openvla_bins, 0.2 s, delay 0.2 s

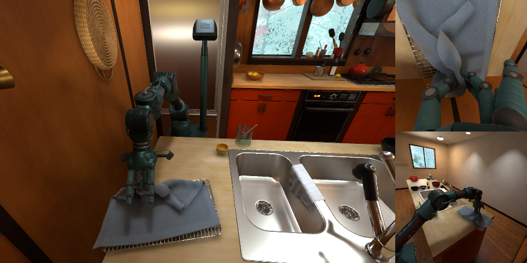R -196 200 645, -3 97 26, 13 26 -96, 1, tips 0 -14 145, 35 87 141, 12 4 148, -12 5 147, -35 85 142. Camera 1552, 0 -85 -52

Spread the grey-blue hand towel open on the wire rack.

130 149 124 122 128 129 0 128 128 128 128 128 128 128 128 128 128 128 128 128 128 128
